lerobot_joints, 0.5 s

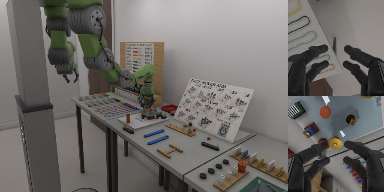R joints -21 21 22 56 153 108 14, 576 32 70, 9 18 -98, -90 44 0, 31, tips 18 -23 147, 18 24 147, -18 23 146, -18 -21 146. L joints 66 -20 72 66 107 163 16, 236 550 195, 0 0 -100, -91 43 0, 30, tips 18 23 147, 18 -23 147, -18 -23 146, -18 23 147. Torso joints 764. Base. Camera -246 -998 480, 59 76 -25, 79 -61 2
{"right_j1.pos": -21.2, "right_j2.pos": 20.6, "right_j3.pos": 21.5, "right_j4.pos": 55.6, "right_j5.pos": 153.4, "right_j6.pos": 107.7, "right_j7.pos": 13.5, "right_grip.pos": 25, "right_thumb_x.pos": 18.1, "right_thumb_y.pos": -23.0, "right_thumb_z.pos": 146.5, "right_index_x.pos": 18.4, "right_index_y.pos": 23.9, "right_index_z.pos": 146.6, "right_middle_x.pos": -18.4, "right_middle_y.pos": 22.9, "right_middle_z.pos": 146.4, "right_ring_x.pos": -18.4, "right_ring_y.pos": -21.0, "right_ring_z.pos": 145.9, "left_j1.pos": 66.3, "left_j2.pos": -20.2, "left_j3.pos": 71.9, "left_j4.pos": 66.2, "left_j5.pos": 107.1, "left_j6.pos": 162.5, "left_j7.pos": 15.6, "left_grip.pos": 24, "left_thumb_x.pos": 18.3, "left_thumb_y.pos": 22.6, "left_thumb_z.pos": 146.5, "left_index_x.pos": 18.4, "left_index_y.pos": -23.1, "left_index_z.pos": 146.6, "left_middle_x.pos": -18.4, "left_middle_y.pos": -22.8, "left_middle_z.pos": 146.3, "left_ring_x.pos": -18.4, "left_ring_y.pos": 23.0, "left_ring_z.pos": 146.8, "t1.pos": 763.7, "forward.pos": 0.0, "left.pos": 0.0, "turn_left.pos": 0.0}

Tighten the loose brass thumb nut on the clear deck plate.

{"right_j1.pos": -20.2, "right_j2.pos": 20.7, "right_j3.pos": 25.7, "right_j4.pos": 54.0, "right_j5.pos": 151.6, "right_j6.pos": 116.0, "right_j7.pos": -8.4, "right_grip.pos": 24, "right_thumb_x.pos": 17.9, "right_thumb_y.pos": -23.3, "right_thumb_z.pos": 147.3, "right_index_x.pos": 18.4, "right_index_y.pos": 23.6, "right_index_z.pos": 146.4, "right_middle_x.pos": -18.4, "right_middle_y.pos": 22.5, "right_middle_z.pos": 145.9, "right_ring_x.pos": -18.4, "right_ring_y.pos": -24.6, "right_ring_z.pos": 146.8, "left_j1.pos": 66.3, "left_j2.pos": -20.2, "left_j3.pos": 71.9, "left_j4.pos": 66.2, "left_j5.pos": 107.1, "left_j6.pos": 162.5, "left_j7.pos": 15.6, "left_grip.pos": 23, "left_thumb_x.pos": 18.3, "left_thumb_y.pos": 22.6, "left_thumb_z.pos": 146.5, "left_index_x.pos": 18.4, "left_index_y.pos": -23.2, "left_index_z.pos": 146.5, "left_middle_x.pos": -18.4, "left_middle_y.pos": -22.9, "left_middle_z.pos": 146.3, "left_ring_x.pos": -18.4, "left_ring_y.pos": 23.1, "left_ring_z.pos": 146.8, "t1.pos": 763.6, "forward.pos": 0.1, "left.pos": -0.2, "turn_left.pos": 0.0}
